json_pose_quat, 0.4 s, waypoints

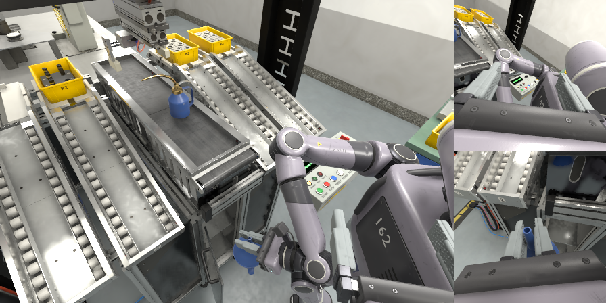R 443 -66 948, 82 -39 -42, -40 -91 8, 18. L 294 75 1320, -15 -98 -13, -98 13 17, 94. Camera 473 218 1568, 5 -71 -70, -99 -10 2
{"right": {"position": [0.443, -0.066, 0.948], "rotation": [0.143, 0.828, -0.149, 0.521], "gripper": 0.018}, "left": {"position": [0.294, 0.075, 1.320], "rotation": [0.537, 0.537, -0.525, 0.385], "gripper": 0.094}}

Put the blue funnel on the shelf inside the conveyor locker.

{"right": {"position": [0.443, -0.066, 0.940], "rotation": [0.143, 0.829, -0.148, 0.520], "gripper": 0.010}, "left": {"position": [0.294, 0.074, 1.311]}}
